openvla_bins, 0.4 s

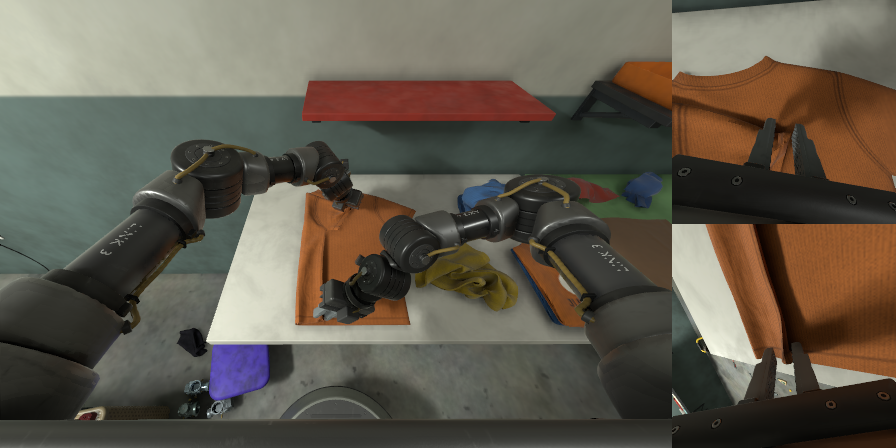R -30 211 566, -56 55 62, 83 36 43, 20. L 43 -68 804, 23 18 96, 91 32 -28, 22. Base. Head 0 49. Camera 1392, 0 -66 -75

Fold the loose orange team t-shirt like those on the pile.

135 120 121 128 136 121 58 135 122 116 128 128 128 60 128 128 128 128 128
